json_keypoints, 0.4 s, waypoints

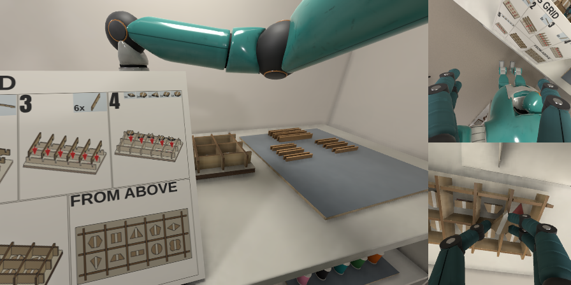R 547 -206 96, 0 0 -100, 36 93 0, 27, tips 0 -23 145, 12 20 146, -12 21 146. L 338 154 454, 0 0 -100, 0 -100 0, 126, tips 0 75 145, 12 -74 147, -12 -74 147. Base. Head -46 25. Camera 171 -66 264, 63 -65 -42, -72 -70 0
{"right": {"points": [546.7, -205.3, 216.4, 538.1, -227.4, 96.5, 555.1, -184.0, 96.4], "thumb": [0.0, -22.8, 144.9], "index": [11.5, 20.5, 146.3], "middle": [-11.5, 21.4, 146.2]}, "left": {"points": [338.3, 153.8, 574.2, 338.3, 81.0, 454.1, 338.4, 227.1, 454.3], "thumb": [0.0, 75.1, 145.4], "index": [11.5, -74.1, 146.5], "middle": [-11.5, -74.1, 146.5]}, "base": [0.0, 0.0, 0.000], "head": [-0.798, 0.438]}

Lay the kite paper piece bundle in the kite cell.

{"right": {"points": [565.9, -168.3, 212.5, 563.5, -183.8, 92.5, 568.4, -152.5, 92.5], "thumb": [0.0, -19.5, 143.9], "index": [11.5, 17.1, 145.7], "middle": [-11.5, 18.6, 145.3]}, "left": {"points": [338.3, 153.8, 574.2, 338.3, 80.9, 454.1, 338.4, 227.0, 454.3]}, "head": [-0.797, 0.437]}
